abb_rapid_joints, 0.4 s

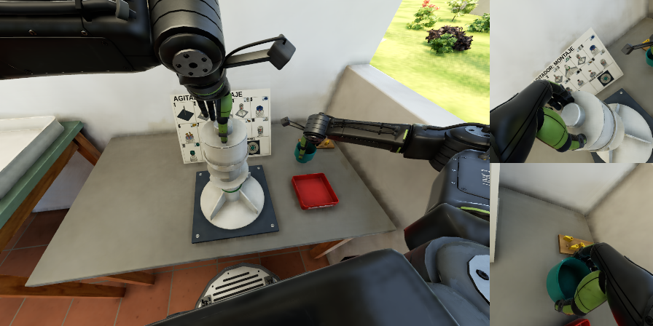R joints 84 64 -100 103 45 -75 95, 511 -390 83, 0 0 -100, 72 -69 0, 75, tips 15 5 124, 21 94 126, 4 95 125, -13 91 121, -27 92 108. L joints 123 14 -90 108 86 -84 86, 406 -52 349, 0 0 -100, -99 17 0, 60, tips 15 -10 125, 21 -84 126, 4 -84 125, -12 -85 122, -27 -83 111. Torso joints 331. Camera 97 -22 583, 62 -16 -77, -25 -97 0
T_ROB_R: MoveAbsJ [83.8,64.0,-100.2,103.5,44.9,-74.9,94.5], vmax, fine, tool0;
T_ROB_R: g_MoveTo 75.1;
T_ROB_R: Set_thumb [15.3,4.7,124.5];
T_ROB_R: Set_index [21.2,94.2,126.2];
T_ROB_R: Set_middle [3.8,95.5,125.2];
T_ROB_R: Set_ring [-12.8,90.7,121.4];
T_ROB_R: Set_little [-27.3,92.5,108.0];
T_ROB_L: MoveAbsJ [122.9,14.0,-90.4,107.8,85.8,-83.9,86.1], vmax, fine, tool0;
T_ROB_L: g_MoveTo 59.9;
T_ROB_L: Set_thumb [15.1,-9.5,124.5];
T_ROB_L: Set_index [21.0,-84.4,125.7];
T_ROB_L: Set_middle [4.1,-84.3,125.4];
T_ROB_L: Set_ring [-12.4,-85.1,121.7];
T_ROB_L: Set_little [-26.9,-83.1,110.8];
Set_torso [331.0];

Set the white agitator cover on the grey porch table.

T_ROB_R: MoveAbsJ [79.3,62.4,-100.8,99.5,41.8,-71.3,97.2], vmax, fine, tool0;
T_ROB_R: g_MoveTo 60.1;
T_ROB_R: Set_thumb [15.4,40.8,118.8];
T_ROB_R: Set_index [20.2,78.3,127.0];
T_ROB_R: Set_middle [3.9,81.7,124.3];
T_ROB_R: Set_ring [-12.5,86.0,121.5];
T_ROB_R: Set_little [-28.1,93.0,107.6];
T_ROB_L: Set_thumb [15.2,-9.2,124.5];
T_ROB_L: Set_index [21.0,-84.9,125.6];
T_ROB_L: Set_middle [4.1,-84.8,125.4];
T_ROB_L: Set_ring [-12.5,-84.9,121.7];
T_ROB_L: Set_little [-27.9,-86.4,109.5];
